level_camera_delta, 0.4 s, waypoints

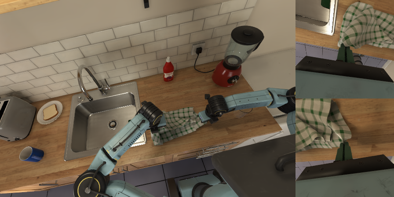R 233 773 304, -2 100 7, 95 0 31, 3. L -54 680 238, -3 100 7, 98 2 18, 3. Camera 1773, -11 85 52, 99 13 0

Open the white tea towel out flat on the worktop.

R559353520526510507497 L463388511529500506502
